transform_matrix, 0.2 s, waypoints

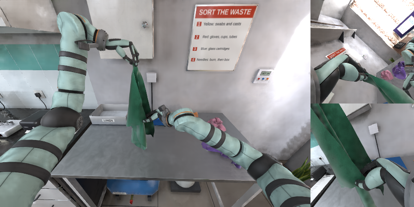R 505 64 282, 0 89 -45, 99 -5 -10, 8, tips 13 29 104, 18 50 105, 4 49 105. L 540 94 531, 15 -46 -88, -28 83 -48, 0, tips 10 -36 105, 17 -39 104, 3 -43 106. Base. Head 2 27. Camera 110 3 598, 87 2 -50, 3 -100 0
right matrix: 0.113 0.994 0.000 0.505 0.448 -0.050 0.893 0.064 0.887 -0.101 -0.451 0.282; gripper: 0.008; thumb: 0.013 0.029 0.104; index: 0.018 0.050 0.105; middle: 0.004 0.049 0.105
left matrix: -0.950 -0.276 0.149 0.540 -0.314 0.833 -0.457 0.094 0.002 -0.480 -0.877 0.531; gripper: 0.000; thumb: 0.010 -0.036 0.105; index: 0.017 -0.039 0.104; middle: 0.003 -0.043 0.106
base: 0.000 0.000 0.000
head: 0.026 0.473

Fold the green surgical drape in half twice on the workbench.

right gripper: 0.002; thumb: 0.013 0.031 0.104; index: 0.018 0.047 0.105; middle: 0.004 0.045 0.105
left matrix: -0.950 -0.275 0.149 0.540 -0.313 0.833 -0.456 0.095 0.002 -0.480 -0.877 0.531; thumb: 0.015 -0.057 0.096; index: 0.016 -0.027 0.099; middle: 0.004 -0.034 0.101
